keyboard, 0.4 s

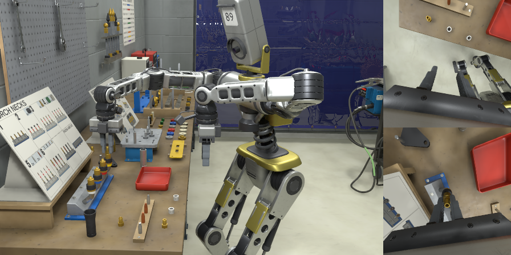R -308 484 1309, 0 100 -1, 99 0 -14, 15. L 48 436 1102, 0 100 0, -1 0 100, 47. Base. Camera 618, 0 29 96, 100 -1 0

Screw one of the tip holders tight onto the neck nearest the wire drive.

R> z14
